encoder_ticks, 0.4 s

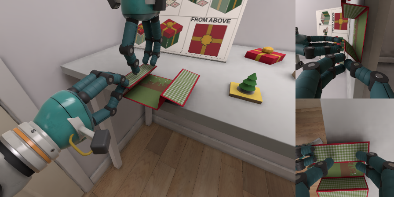R joints 121 27 -98 85 104 -69 103, 466 62 56, 0 0 -100, 92 -39 0, 40, tips 0 -30 145, 12 28 146, -12 28 146. L joints 1 32 -35 129 -70 -24 82, 401 102 29, 93 -38 0, 0 0 -100, 0, tips 0 7 144, 12 -7 146, -12 -5 146. Torso joints 424. Base. Head 8 38. Camera 187 12 170, 78 11 -62, 14 -99 0
3426,2352,934,3019,3235,1261,3221,40,0,-30,145,12,28,146,-12,28,146,2060,2417,1649,3512,1246,1777,2984,0,0,7,144,12,-7,146,-12,-5,146,424,0,0,2048,2138,2480

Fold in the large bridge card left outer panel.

3423,2339,935,2998,3236,1259,3220,41,0,-30,145,12,29,146,-12,29,146,2060,2417,1648,3512,1246,1776,2983,0,0,-5,138,12,3,141,-12,5,140,424,0,0,2048,2136,2479
